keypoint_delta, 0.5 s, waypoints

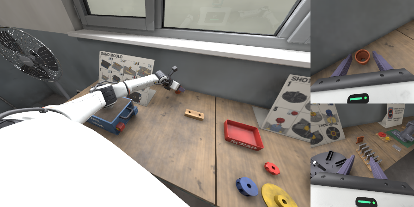R 798 350 -150, 70 59 40, 50 0 -87, 60. L 175 469 637, 57 64 52, 67 0 -74, 82. Base. Head 35 45. Camera 518, 0 71 71, 100 0 0

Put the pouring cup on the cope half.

R500500500 L503508503500499500500499500 B500500500
